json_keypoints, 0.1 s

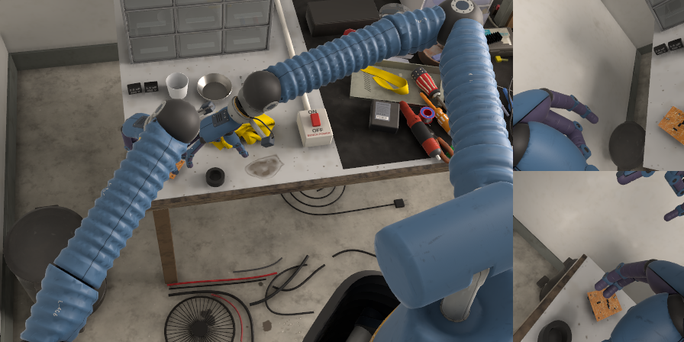R 640 -208 99, 0 0 -100, 70 71 0, 116, tips 15 -25 139, 24 108 142, 6 109 142, -9 31 71. L 715 -67 214, 0 0 -100, -100 2 0, 81, tips 15 25 139, 15 -108 142, 6 -34 81, -9 -31 71. Camera 142 472 1370, 27 -47 -84, -82 -57 5
{"right": {"points": [639.7, -208.2, 218.6, 591.8, -256.3, 98.5, 687.6, -159.5, 98.8], "thumb": [15.1, -25.4, 139.4], "index": [23.9, 108.1, 142.3], "middle": [6.0, 108.7, 142.1], "ring": [-8.6, 31.1, 70.9]}, "left": {"points": [715.7, -67.3, 333.6, 664.9, -65.6, 213.8, 765.5, -67.9, 213.4], "thumb": [15.2, 24.8, 139.5], "index": [15.2, -107.7, 142.2], "middle": [6.4, -34.0, 80.8], "ring": [-8.7, -31.4, 71.0]}}

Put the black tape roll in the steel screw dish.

{"right": {"points": [640.3, -207.8, 212.8, 597.5, -250.6, 92.7, 683.1, -164.2, 92.9], "thumb": [15.1, -15.4, 141.4], "index": [23.9, 98.1, 142.3], "middle": [6.0, 97.7, 142.1], "ring": [-9.0, 31.1, 71.1]}, "left": {"points": [727.1, -82.1, 327.8, 683.8, -75.7, 207.7, 771.0, -88.4, 207.9], "thumb": [15.2, 14.8, 141.5], "index": [15.2, -97.7, 142.2], "middle": [6.4, -33.8, 80.6], "ring": [-8.6, -31.4, 71.1]}}
